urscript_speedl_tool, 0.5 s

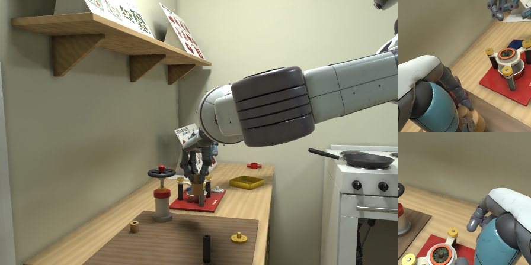R 7 269 1374, -9 89 -44, -98 -1 18, 31, tips 24 23 136, 24 94 138, 8 54 93. L -6 278 1087, 2 100 10, 72 5 -69, 12, tips 22 -41 153, 30 -74 155, 6 -72 154. Base. Camera 457, 0 12 99, 100 1 0

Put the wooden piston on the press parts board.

speedl(in_tool([0.056, 0.009, 0.030, 0.06, -0.53, -0.12]), a=5) # right
rq_move(224) # right
set_thumb([0.000, 0.022, 0.000]) # right
set_index([0.001, -0.016, -0.001]) # right
set_middle([0.000, 0.000, 0.000]) # right
speedl(in_tool([-0.107, 0.068, 0.082, 0.01, -0.01, -0.16]), a=5) # left
rq_move(255) # left
set_thumb([0.000, 0.000, 0.000]) # left
set_index([0.000, 0.000, 0.000]) # left
set_middle([0.000, 0.000, 0.000]) # left
set_base([0.000, 0.000, 0.000])
